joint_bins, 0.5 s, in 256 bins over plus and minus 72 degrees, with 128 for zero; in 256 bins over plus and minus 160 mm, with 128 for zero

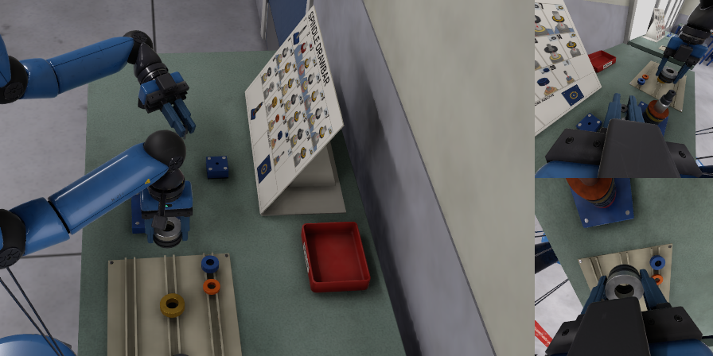R joints -30 15 86 0 -101 -61, 467 11 968, 0 0 -100, 100 1 0, 56. L joints 34 10 76 70 -95 -97, 518 259 1019, 43 -83 -34, -89 -46 0, 14. Torso joints 845. Base. Camera 451 -1014 2175, 14 69 -71, 99 -13 6

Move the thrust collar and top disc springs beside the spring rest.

132 126 115 128 143 124 124 128 128 128 128 128 128 1 128 128 128 128
